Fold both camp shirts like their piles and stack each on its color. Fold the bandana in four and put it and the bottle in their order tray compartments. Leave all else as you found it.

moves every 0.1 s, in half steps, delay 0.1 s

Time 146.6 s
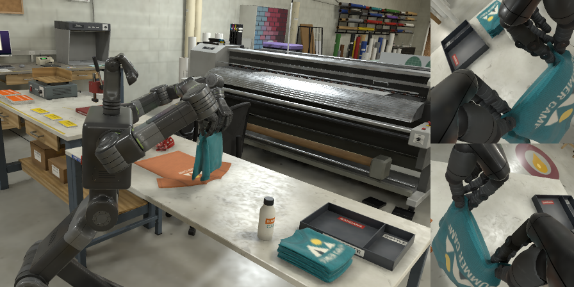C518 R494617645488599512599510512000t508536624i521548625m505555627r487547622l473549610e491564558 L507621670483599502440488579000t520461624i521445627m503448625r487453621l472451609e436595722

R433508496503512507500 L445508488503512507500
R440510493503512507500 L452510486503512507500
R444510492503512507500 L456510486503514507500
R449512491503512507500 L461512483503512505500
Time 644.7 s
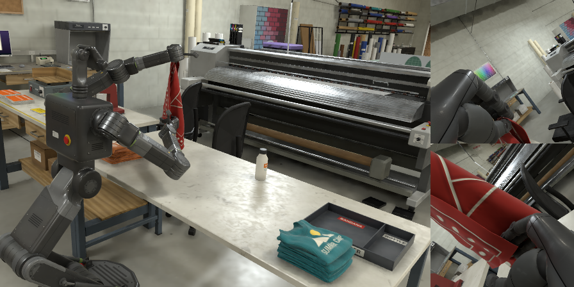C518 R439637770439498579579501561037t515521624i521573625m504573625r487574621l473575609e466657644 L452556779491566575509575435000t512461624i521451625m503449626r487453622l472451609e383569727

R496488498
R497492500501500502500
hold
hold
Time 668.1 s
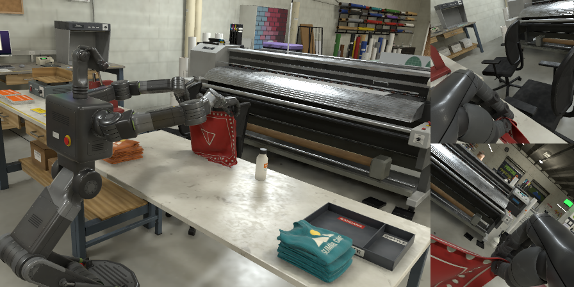C518 R529617731535585539556447563000t516540624i522551626m504549626r487547622l473549609e483590619 L469618784536585540533528410000t512460624i521451625m503449626r487453622l472451609e382597747

R478538463494500502500 L480538462495500504500
R476536460494500502500e498510464 L477538464495500504500e492508509
R474536459495500504500 L474538461495500504500e491500511
R476534460495500504500 L473536463494500505500e492502509
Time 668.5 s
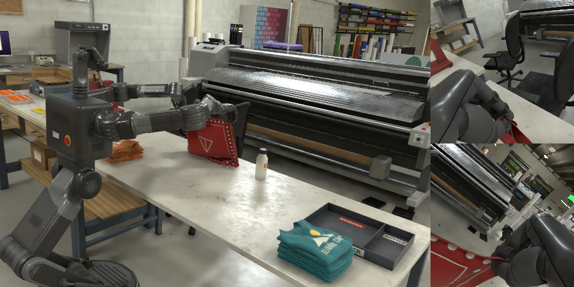C518 R526624724534587537557450565000t516540624i522551626m504549626r487547622l473549609e482592612 L466626776534586537532527409000t512460624i521451625m503449626r487453622l472451609e380599750

R474540464494500505500 L470540463494500505500e494514511
R471538467495500504500 L470538465494500505500
R470538468495500504500 L468538467
R468538467495500504500 L468538467495500504500
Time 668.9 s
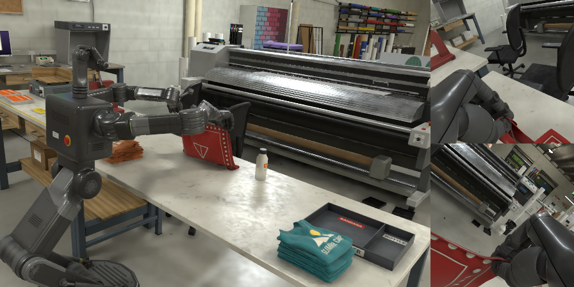C518 R521633717531589534559454566000t516540624i522551626m504549626r487547622l473549609e482596605 L460634769531589534531524408000t512460624i521451625m503449626r487453622l472451609e378602753

R468538467495500504500 L468538467495500504500
R468540467 L468538467e495510507
R468538467497500503500 L468540467497500503500e494498505
R468538469495500504500 L468538469497500503500e495488504
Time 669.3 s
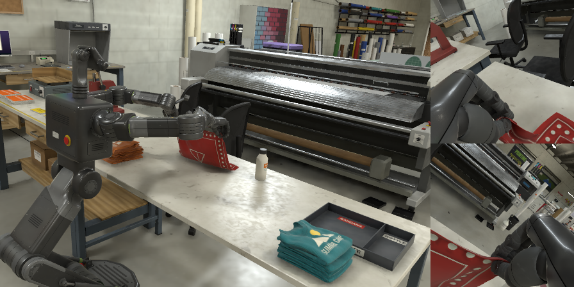C518 R515641710530590532560457567000t516540624i522551626m504549626r487547622l473549609e481600599 L455642763530590533531523408000t512460624i521451625m503449626r487453622l472451609e376604755

R468538469495500504500 L468536469495500504500e497488503
R468542469495500504500e493514474 L468538469495500504500e498490501
R467538468497500503500e490510474 L470536468495500504500e500490497
R467536468497500503500 L470536468495500504500
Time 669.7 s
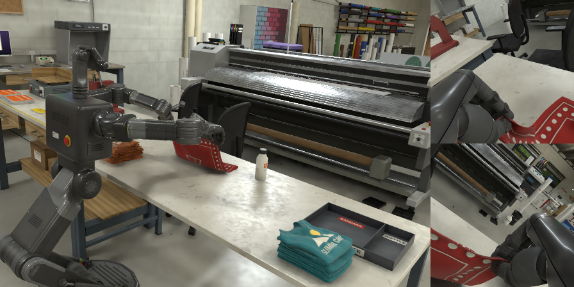C518 R510649704527592530561460568000t516540624i522551626m504549626r487547622l473549609e480602595 L449650757528591530530522407000t512460624i521451625m503449626r487453622l472451609e375602755

R465538469497500503500 L468538469
R468542469497500503500 L467542471495502504500
R468540469497500503500 L467540471498504504500
R470538468497500503500 L467540468498506504500e500518503
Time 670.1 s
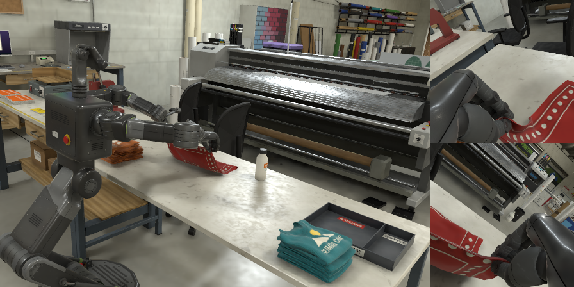C518 R504657698526592528562462569000t516540624i522551626m504549626r487547622l473549609e478605590 L443658751526592528529520406000t512460624i521451625m503449626r487453622l472451609e374606756

R470536468497500503500 L467540465498506504500e501516502
R468538467497500503500 L467540465498506504500
R468538467 L468538464498506504500
R468540467497500503500 L468538464498506504500
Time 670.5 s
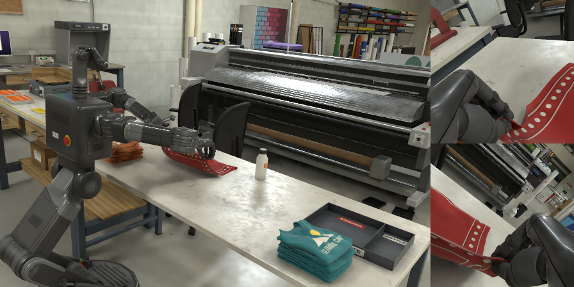C518 R498664692524593526562464570000t516540624i522551626m504549626r487547622l473549609e476609585 L438666744525593527524521405000t512460624i521451625m503449626r487453622l472451609e374610757

R468538467 L467538465498506504500
R467538465497500503500 L467538468498506504500
R467536465 L465538469498504504500e505516493
R467536465 L465536466500504503500e509510489
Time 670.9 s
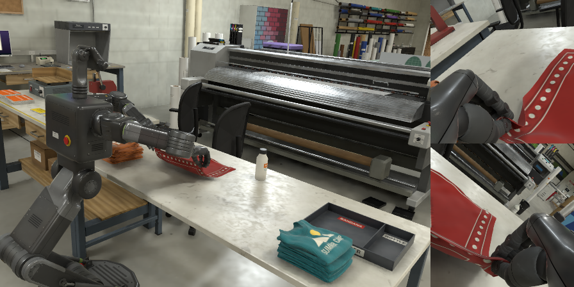C518 R492672685523594525563466570000t516540624i522551626m504549626r487547622l473549609e473611581 L432673737523594525520520404000t512460624i521451625m503449626r487453622l472451609e375615756

R470534465498500501500 L466536464500504503500e512508487
R467536465497500503500 L467538465e514514485
R465534466 L470536465500502503500e514514485
R467534468 L471536467500504503500e512514484
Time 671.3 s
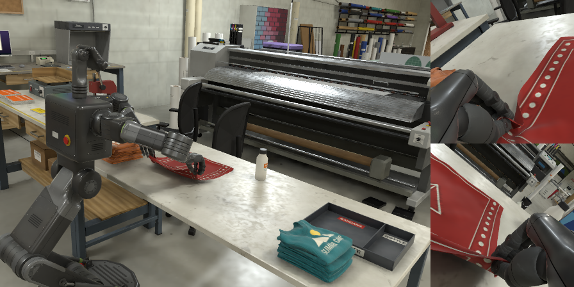C518 R486679678522595524563467570000t516540624i522551626m504549626r487547622l473549609e471612577 L426681731522594524518521404000t512460624i521451625m503449626r487453622l472451609e377617754

R471534470 L471534470e511514485
R477528477 L477526477498504501500e511512488
R483520483 L484518485e508510491
R491510492 L492508491
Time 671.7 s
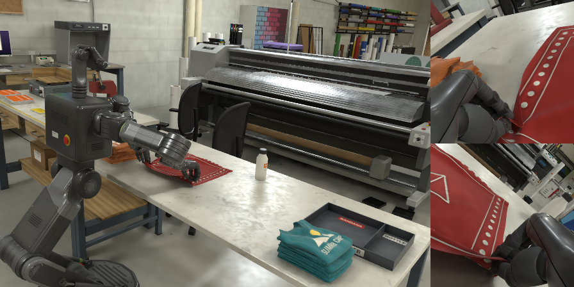C518 R482685673522595524563468570000t516540624i522551626m504549626r487547622l473549609e469613575 L421686726522595524515520403000t512460624i521451625m503449626r487453622l472451609e378619752

hold
hold
hold
R498498501
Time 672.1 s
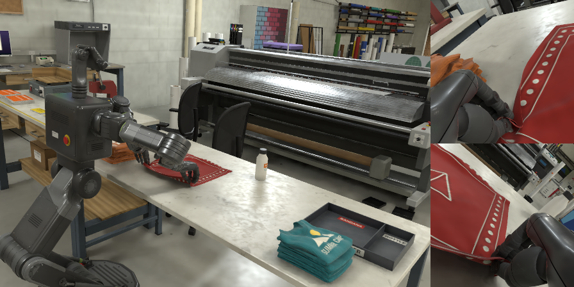C518 R482686673522595524563468570000t516540624i522551626m504549626r487547622l473549609e469613575 L421687725522595523515520403000t512460624i521451625m503449626r487453622l472451609e379620751

hold
hold
R500498503 L500498503
hold
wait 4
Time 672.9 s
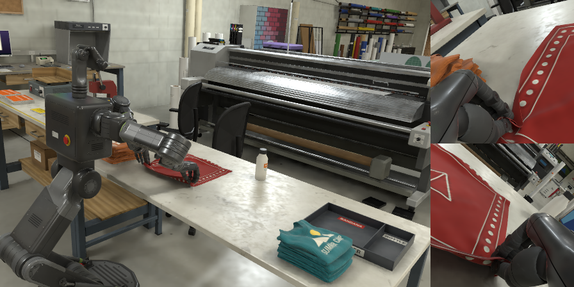C518 R482686673522595524563468570000t516540624i522551626m504549626r487547622l473549609e470613575 L421687725522595523515520403000t512460624i521451625m503449626r487453622l472451609e379619751

L498500501 B499500500
B491500500
B477500500
L495496497502500499500 B463500501
B456501501
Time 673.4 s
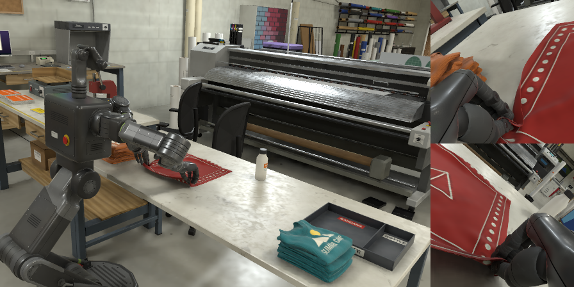C518 R479686670522595523563468571000t516540624i522551626m504549626r487547622l473549609e464613569 L418687722521595523515520403000t512460624i521451625m503449626r487453622l472451609e373619745

B460501500
B472500500
hold
hold
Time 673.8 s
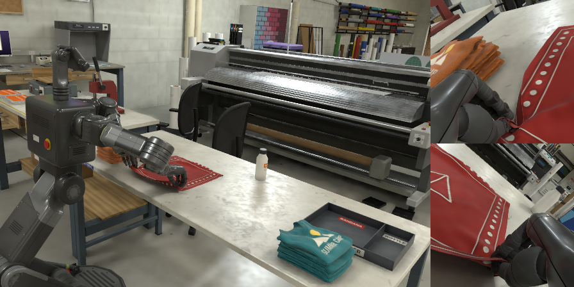C518 R467685657523594524563467570000t516540624i522551626m504549626r487547622l473549609e456613560 L407686709523594524516521404000t512460624i521451625m503449626r487453622l472451609e365620736

hold
hold
R492494494
hold
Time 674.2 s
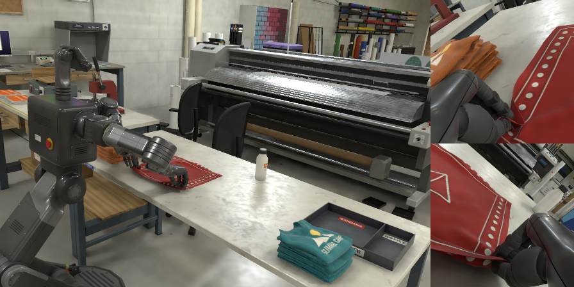C518 R469686659522595524563468571000t516540624i522551626m504549626r487547622l473549609e457613561 L409687711522595524516521403000t512460624i521451625m503449626r487453622l472451609e365619736

hold
hold
hold
hold
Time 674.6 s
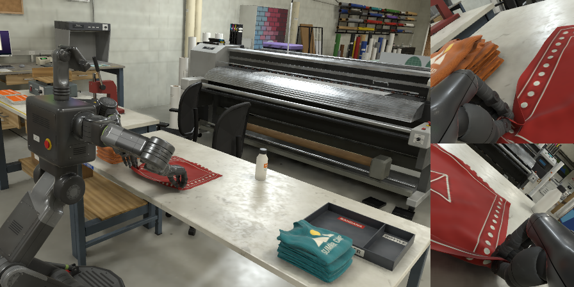C518 R469686658522595524563468571000t516540624i522551626m504549626r487547622l473549609e457613560 L408687710522595524516521403000t512460624i521451625m503449626r487453622l472451609e365619736

hold
Rt503526488i497481492m501491495l499500500 Lt506474488i498515493m501509495
Rt501515493i499492496m500499497r500507501l498506501 Lt505485494i499505497m501501497r499493500l498494501
Rt500496499i499508500m499511499r499514501l499516501 Lt503504499i500489501m501489500r499482502l499484501
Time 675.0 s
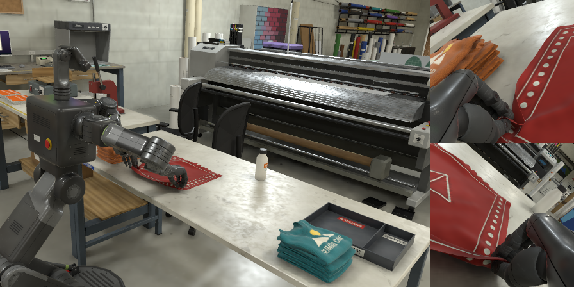C518 R469686658522595524563468571000t516540624i523551626m505550626r487548622l472549609e457613560 L408687710522595524516521403000t512460624i522451625m503449626r487452622l472451609e365619736

Rt499486500i499516499m499514500r500516500l500516500 Lt503514501i499486500m501485500r500482500l500482500
Rt499483501i499516499m500515500r501516500l501511499 Lt503517502i499483500m501485500r501489499
Rt499488501m500510500r501509499l501507499 Lt501512501i500488500m500492499r501494499l501493499
Rt500496500i499504500l501505500 Lt500504500i500494500l501496499
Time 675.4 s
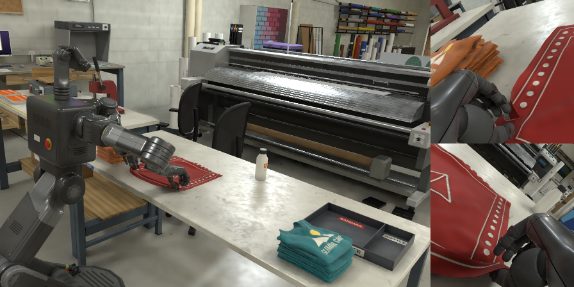C518 R469686658522595524563468571024t515527624i521567625m504565625r487567622l472566609e457613560 L408687710522595524516521403024t515473625i521435625m504432626r487434622l472432610e365619736

hold
Rl500502500
hold
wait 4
R495500494497500503500 L493500501497502503500
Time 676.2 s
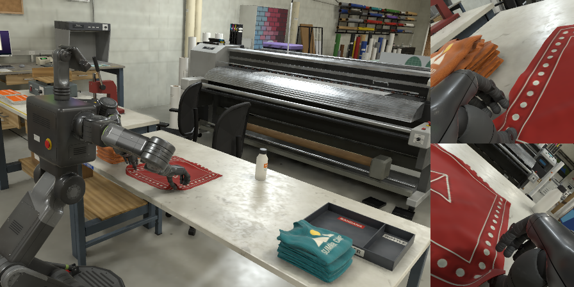C518 R469686658522595524563468571029t515525624i521569625m504569625r488569621l472571609e457613560 L408687710522595524516521403029t515475624i521431625m504431625r488432622l472429609e365619736

R490502485494500505500 L484500503497504505500e489504512
R486502481489500509500 L475500508494508508500
R484502479488500510500 L468500512491512511500
R483500478486500512500 L461498516492514512500
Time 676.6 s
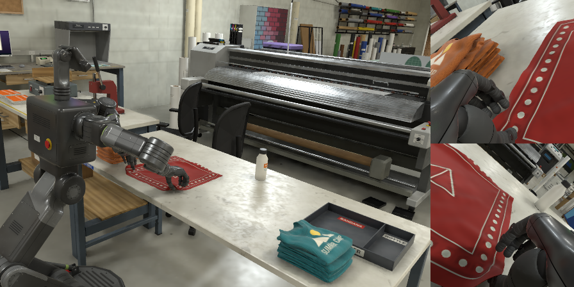C518 R467687655517597518564475572029t515525624i521569625m504569625r488569621l472571609e455613558 L404687711519596519510518402029t515475624i521431625m504431625r488432622l472429609e362619740

R482500476486498512500 L456498517494516511500
R485494476489498509500 L461496516498520510500
R489488481492500507500 L469488513501524507500
R491476487 L477476510502526506500
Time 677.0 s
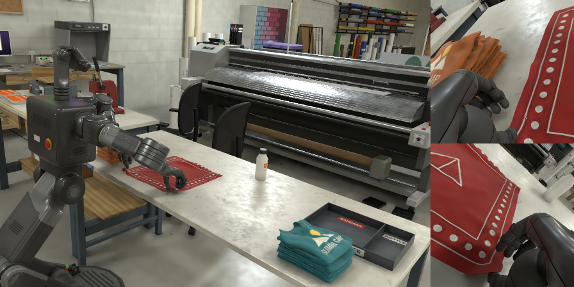C518 R464686650511599512565484574029t515525624i521569625m504569625r488569621l472571609e451612554 L397687714514598515496516401029t515475624i521431625m504431625r488432622l472429609e356616745

R492464494 L482464507504526505500
R497460497 L490462506503524503500e485454513
R500462503502500499500 L498464507503522503500
R505464506 L504466507503520503500
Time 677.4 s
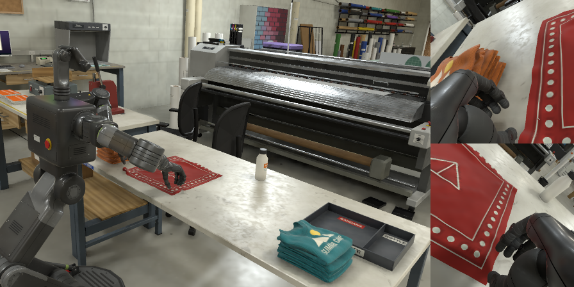C518 R463680649510599511566485574029t515525624i521569625m504569625r488569621l472571609e448612550 L395680715514598515480517404029t515475624i521431625m504431625r488432622l472429609e352608748

R508464512502500499500 L508466506503520503500
R513464518502500499500 L511466509503520503500
R516466521503500497500 L515468511503518503500
R519468525 L520468514503518503500
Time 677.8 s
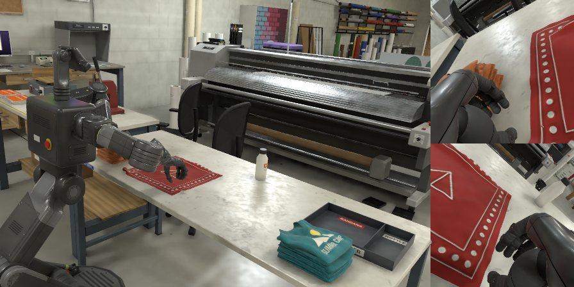C518 R466673652511599513566483574029t515525624i521569625m504569625r488569621l472571609e448612551 L397674716514598515467519407029t515475624i521431625m504431625r488432622l472429609e349601750

R522470528503500497500 L525468513503518503500
R526470533 L529470515501518502500e484464503
R529470533 L530472513501518502500
R523476530500500497500 L526478512501514502500
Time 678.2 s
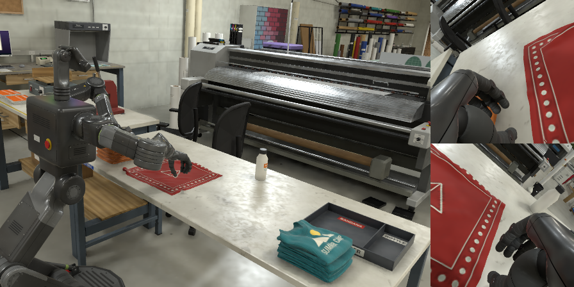C518 R471668658512598514565481573029t515525624i521569625m504569625r488569621l472571609e452611555 L402668719514598514456519412029t515475624i521431625m504431625r488432622l472429609e346595751

R517482522 L521482509501510502500
R508490512
hold
R498498501
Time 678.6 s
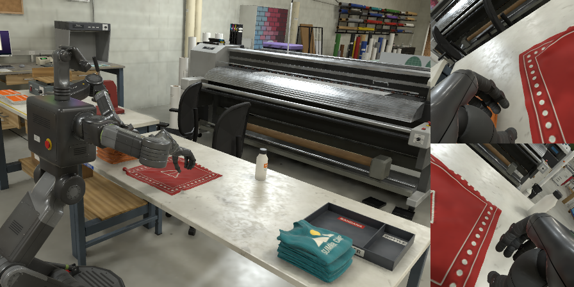C518 R473666661513598514565481573029t515525624i521569625m504569625r488569621l472571609e454611557 L405666720514598514452519414029t515475624i521431625m504431625r488432622l472429609e345593751

hold
hold
R507498508t500496500i500504500m500504500r500504500l500504500 L507498508500502500500t500503500i500497500m500497500r500496500l500497500
R516498518 L516500518498504501500
R529498533498500501500 L529500533497506503500
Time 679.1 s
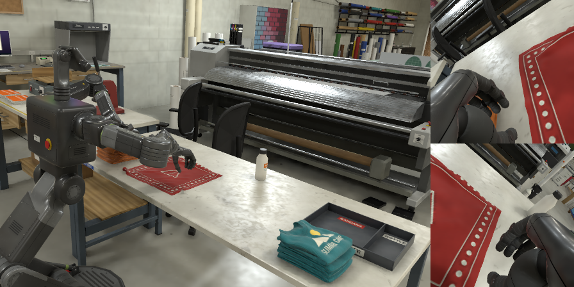C518 R475666662513598514565481573034t515522624i521572625m504572625r487572621l472574609e455611559 L407666721514598514451519415033t515477624i521429625m504429625r488429622l472427609e345593751

R535498546497500503500 L538500544497508503500e482494507
R542496554495500504500 L543500550498508504500
R544494557 L547498552498510504500
R546494556497500503500 L549500550497510505500
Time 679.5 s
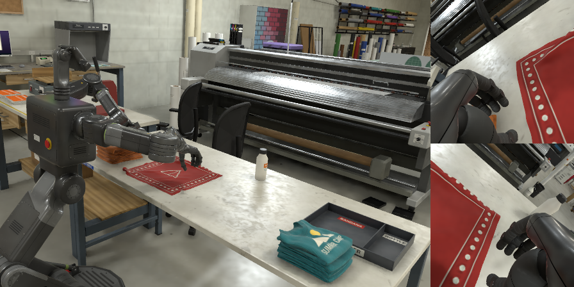C518 R482666671511599512565484574036t515521624i521573625m504573625r487573621l472575609e462609569 L415667730511599512446516417034t515478624i521428625m504428625r488428622l472426609e342592753

R544496554497500503500 L549496550497510503500
R544494554497500503500 L548494549497510503500e498498501
R544496554497500503500 L548494549497510503500e503498497
R543494553497500503500 L549494550497510503500e507500496
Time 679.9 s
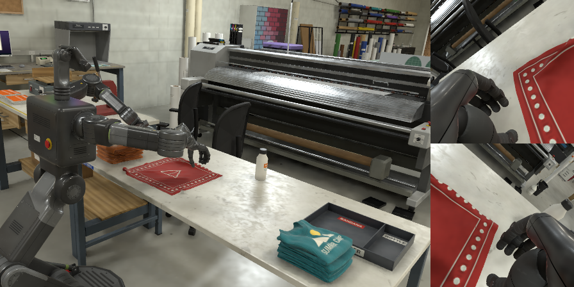C518 R491666682509599509566487574036t515521624i521573625m504573625r487573621l472575609e467609580 L425667739509599509440512421034t515478624i521428625m504428625r488428622l472426609e341593753

R542494551497500503500 L549494550497510503500e510508496
R539496548497500503500 L546498550497508503500e516510494
R538496547497500503500 L545500546497506503500
R537502545497500503500 L542506545497504503500
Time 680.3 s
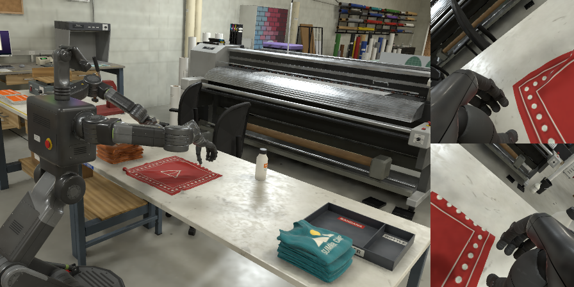C518 R499665691506600507566491575036t515521624i521573625m504573625r487573621l472575609e470608591 L434666749507600506436509424034t515478624i521428625m504428625r488428622l472426609e344594752

R535510544495500504500 L542514545495502504500
R534520545495500504500e508498564 L541522544495500504500
R535524546495500504500 L542526543495500504500
R535530544 L542530543497500503500
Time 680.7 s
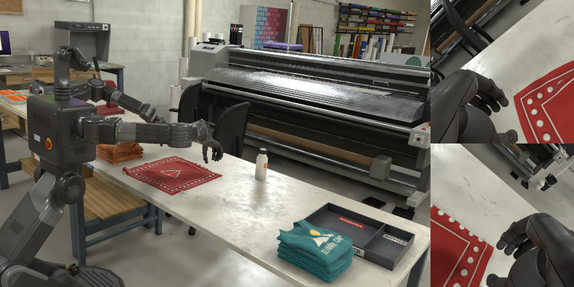C518 R507669700503600504566495575036t515521624i521573625m504573625r487573621l472575609e472607603 L443670757503600503435504425034t515478624i521428625m504428625r488428622l472426609e349599750

R534534539497500503500 L542536543497500503500
R530536538497500503500 L540536540496500501500
R529532536495500504500 L537536537496500501500
R519528528 L529528530497500503500
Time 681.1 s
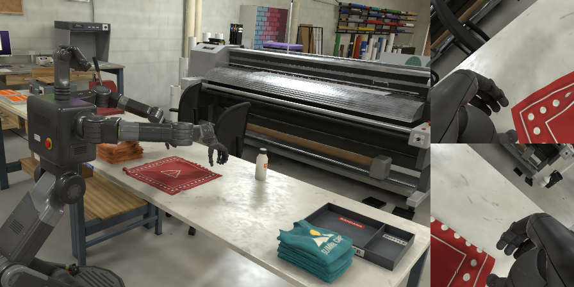C518 R513676708500600501566499575036t515521624i521573625m504573625r487573621l472575609e472611615 L451678765501600500434500425034t515478624i521428625m504428625r488428622l472426609e357608745

R514518519497500500500 L520520520
R505510509 L509508511
hold
hold
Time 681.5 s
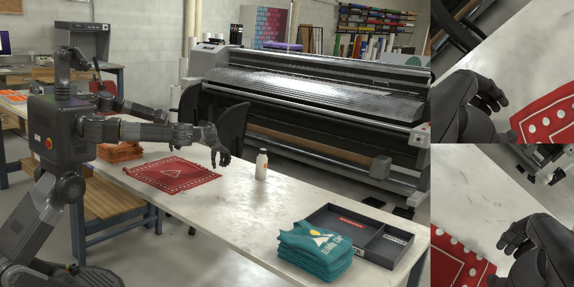C518 R515679710500600500566500575036t515521624i521573625m504573625r487573621l472575609e471613619 L454681768500600499434499425034t515478624i521428625m504428625r488428622l472426609e360612742

hold
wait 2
R496496498 L496496498
hold
hold
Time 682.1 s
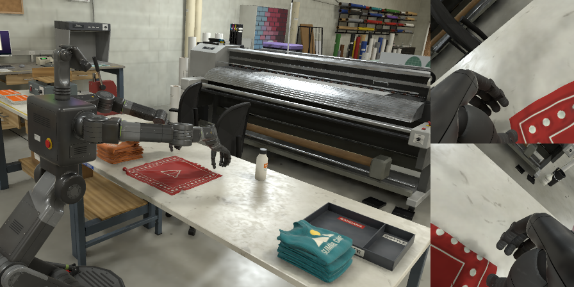C518 R515679710500600500566500575036t515521624i521573625m504573625r487573621l472575609e471613619 L454681768500600499434499425034t515478624i521428625m504428625r488428622l472426609e360612742

hold
R499502498 L497502500
R499506498500502500500 L497506500
R497514500 L497512500e508506493
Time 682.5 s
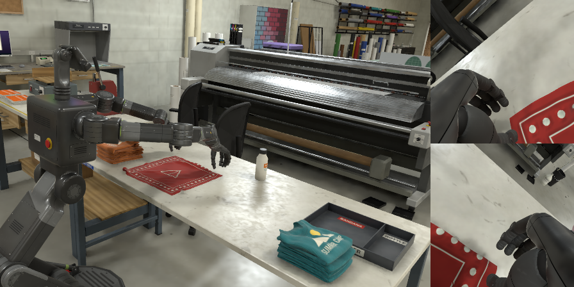C518 R515680710500600500566500575036t515521624i521573625m504573625r487573621l472575609e471613619 L454681768500600499434499425034t515478624i521428625m504428625r488428622l472426609e360612742

R496518498 L498516501e509508492
R496522498 L498520501
R497524497 L498524501
R497522500 L498522501
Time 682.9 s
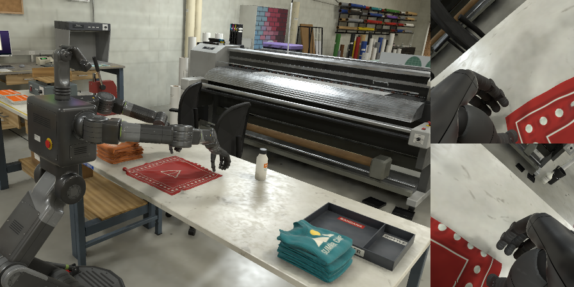C518 R515684710500600500566500575036t515521624i521573625m504573625r487573621l472575609e471615620 L454685768500600499434499425034t515478624i521428625m504428625r488428622l472426609e361614741

R497522500 L498522501
R497516500e499504511 L499518498
R499510498 L499512498
hold
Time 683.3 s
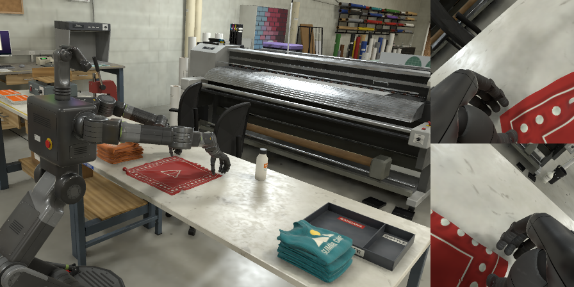C518 R515688710500600500566500575036t515521624i521573625m504573625r487573621l472575609e471616621 L454689768500600499434499425034t515478624i521428625m504428625r488428622l472426609e362617740

R497500500
hold
hold
hold
